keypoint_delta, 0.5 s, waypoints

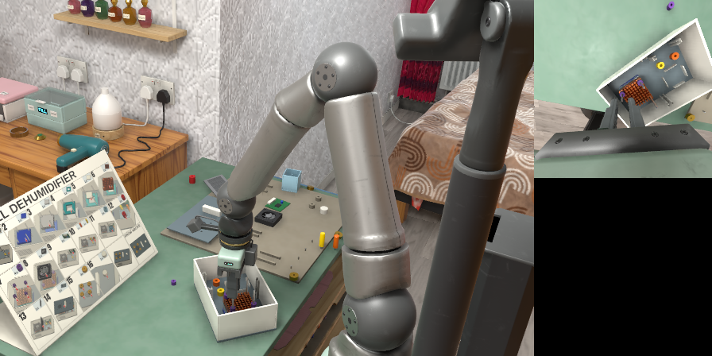R -33 808 996, 0 100 0, 17 0 98, 18. Base. Camera 921, 2 47 88, 100 -5 0

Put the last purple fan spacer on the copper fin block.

R500485500500500499500501499
